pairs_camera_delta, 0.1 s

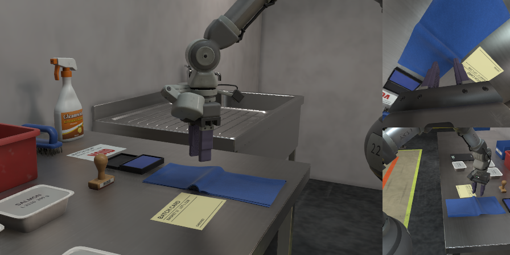R 20 59 922, -2 97 22, 45 21 -87, 36. Camera 340, 1 -97 -22

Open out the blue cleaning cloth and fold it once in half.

position x=+23 y=+4 z=-23 rotation rx=+0.3 ry=+11.8 rz=+2.4
